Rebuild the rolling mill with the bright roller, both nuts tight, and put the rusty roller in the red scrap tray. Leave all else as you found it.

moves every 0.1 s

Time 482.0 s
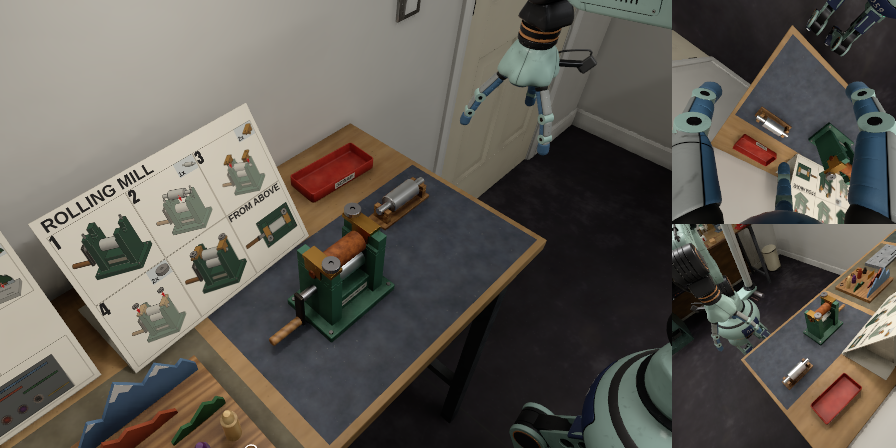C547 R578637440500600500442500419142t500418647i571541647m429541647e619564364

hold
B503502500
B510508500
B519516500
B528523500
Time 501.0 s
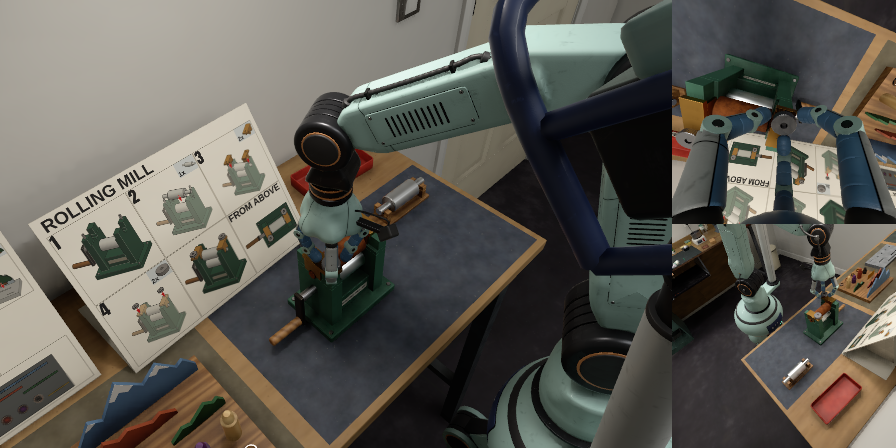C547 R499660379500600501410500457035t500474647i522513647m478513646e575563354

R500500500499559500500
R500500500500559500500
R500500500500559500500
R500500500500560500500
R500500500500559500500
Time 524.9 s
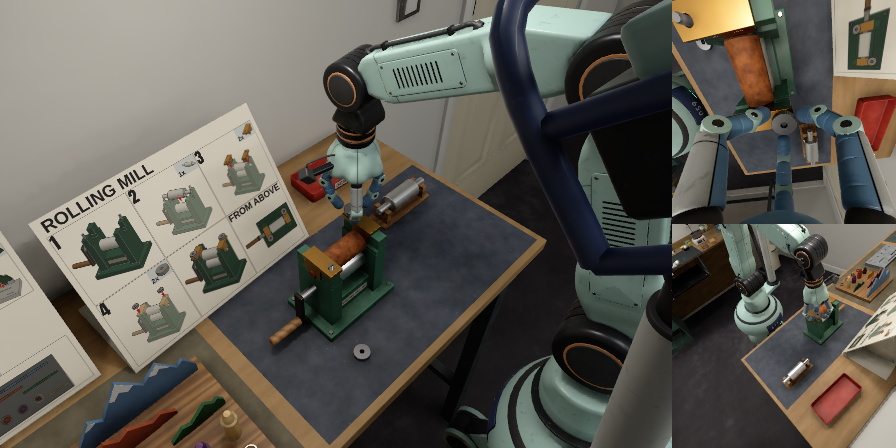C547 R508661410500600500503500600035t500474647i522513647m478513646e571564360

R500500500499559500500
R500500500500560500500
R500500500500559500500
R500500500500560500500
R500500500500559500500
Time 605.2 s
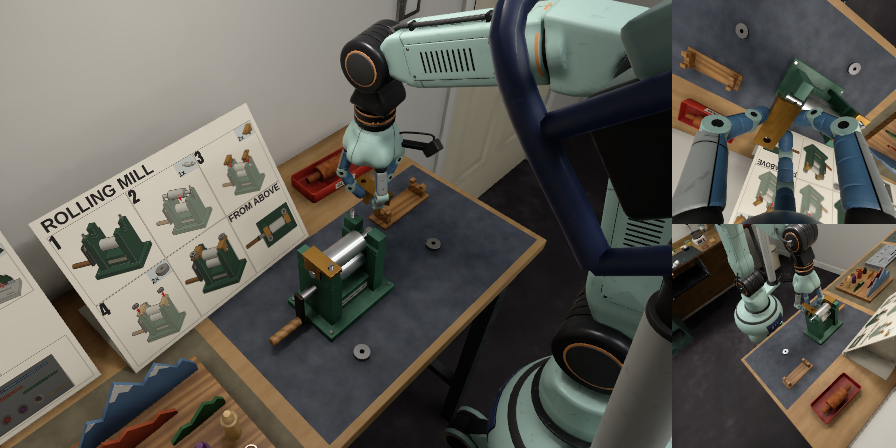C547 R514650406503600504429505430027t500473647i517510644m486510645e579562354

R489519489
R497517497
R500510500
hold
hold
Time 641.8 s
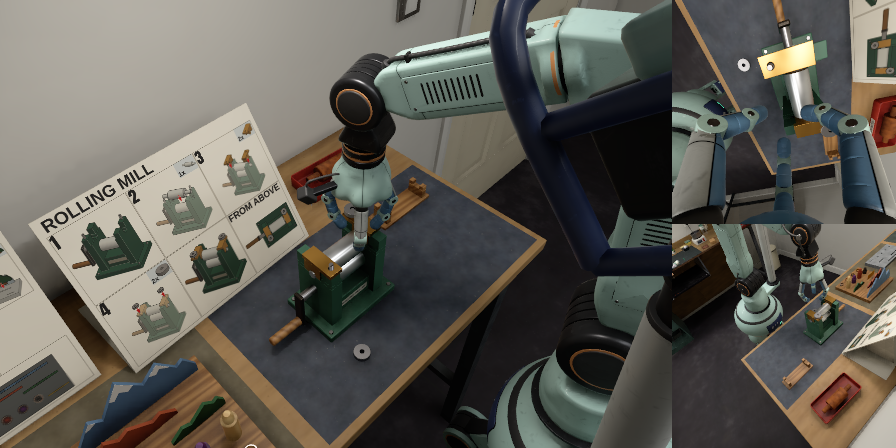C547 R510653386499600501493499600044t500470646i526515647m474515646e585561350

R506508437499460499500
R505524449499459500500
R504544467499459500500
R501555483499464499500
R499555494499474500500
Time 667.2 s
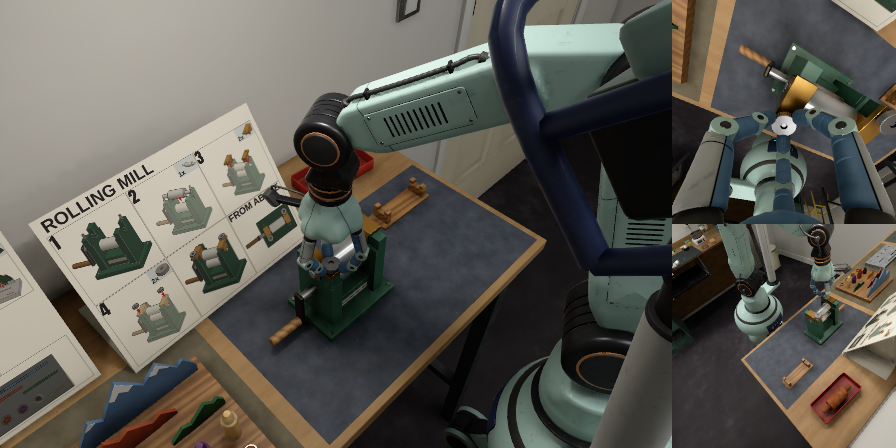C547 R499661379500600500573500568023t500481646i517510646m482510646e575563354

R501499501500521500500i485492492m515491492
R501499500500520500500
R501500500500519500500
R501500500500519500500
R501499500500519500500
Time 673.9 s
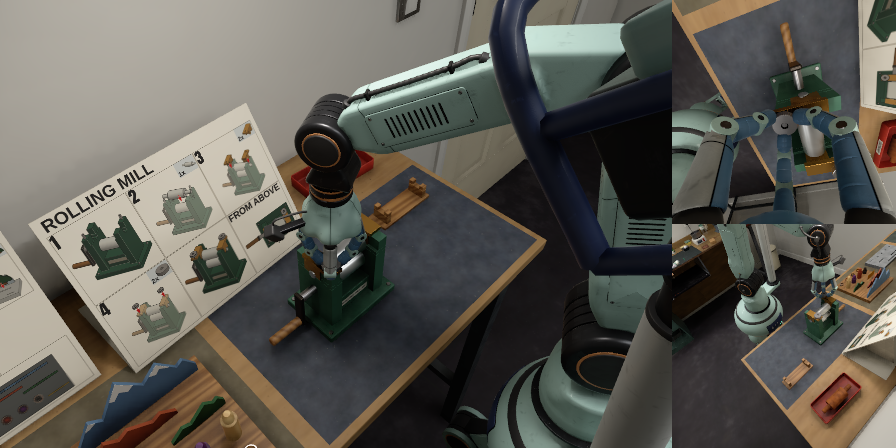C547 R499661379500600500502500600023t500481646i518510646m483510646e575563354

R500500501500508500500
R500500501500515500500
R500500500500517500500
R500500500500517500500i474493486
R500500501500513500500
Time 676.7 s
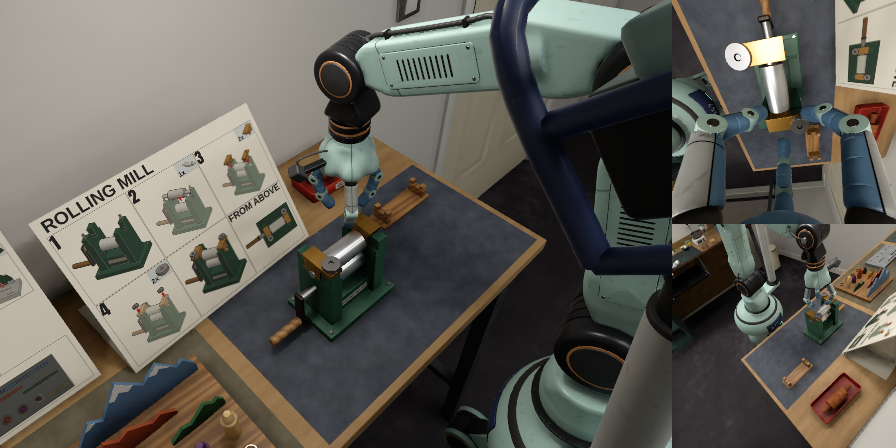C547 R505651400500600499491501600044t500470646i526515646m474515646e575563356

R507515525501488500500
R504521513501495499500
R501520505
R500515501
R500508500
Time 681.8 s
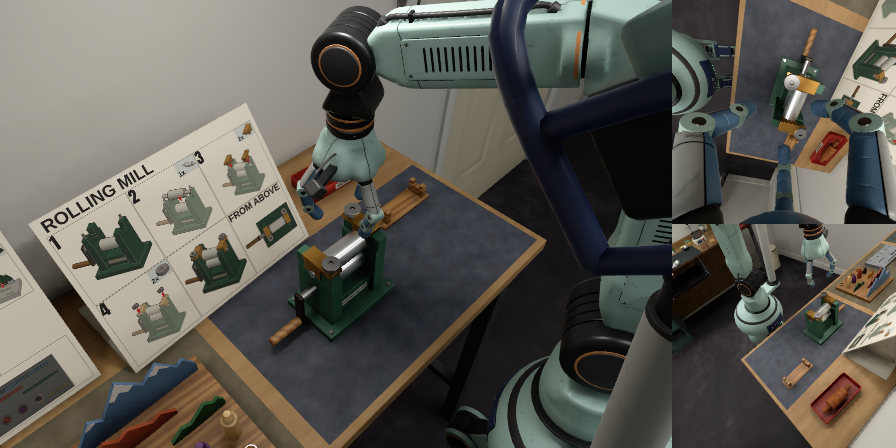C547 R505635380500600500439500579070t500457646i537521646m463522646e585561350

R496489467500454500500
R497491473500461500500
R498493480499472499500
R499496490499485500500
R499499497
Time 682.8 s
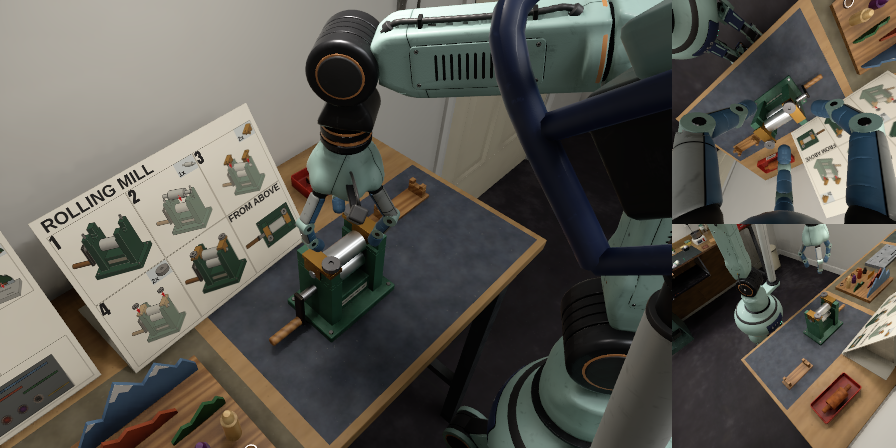C547 R503631370500600500407500537070t500457646i537521646m463522646e588560350

hold
hold
hold
hold
hold
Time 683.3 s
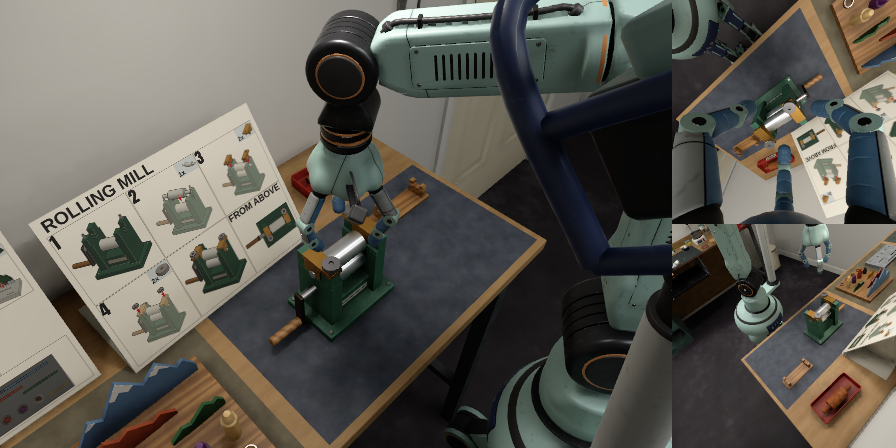C547 R503631370500600500407500537070t500457646i537521646m463522646e588560350

done
